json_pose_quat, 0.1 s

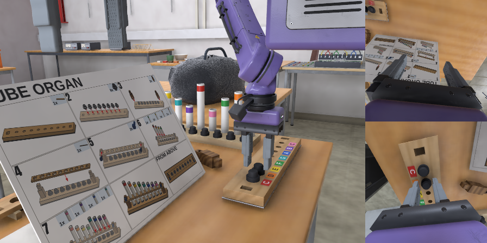R 197 -18 57, -1 -1 -100, 100 7 -1, 34. L 301 330 327, 0 0 -100, 0 100 0, 94. Base. Camera -26 603 330, 54 -80 -27, -83 -55 -2
{"right": {"position": [0.197, -0.018, 0.057], "rotation": [0.001, 0.683, 0.731, -0.008], "gripper": 0.034}, "left": {"position": [0.301, 0.330, 0.327], "rotation": [0.001, 0.000, -1.000, 0.001], "gripper": 0.094}, "base": [0.000, 0.000, 0.000]}

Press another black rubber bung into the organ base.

{"right": {"position": [0.208, -0.035, 0.082], "rotation": [0.000, 0.682, 0.731, -0.005]}}
